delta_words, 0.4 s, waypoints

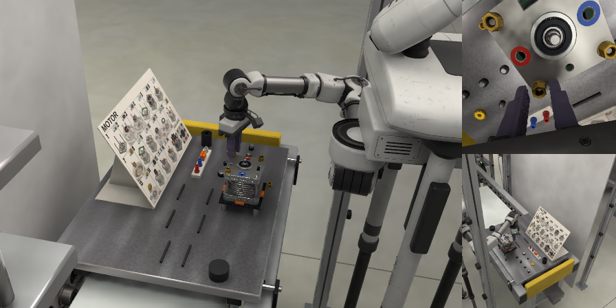R 36 806 1227, 0 100 1, -51 1 -86, 25. Base. Camera 965, 2 56 83, 100 -3 0

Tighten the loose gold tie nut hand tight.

R up 1 away 1 tipaway 0 close 25 B500500500
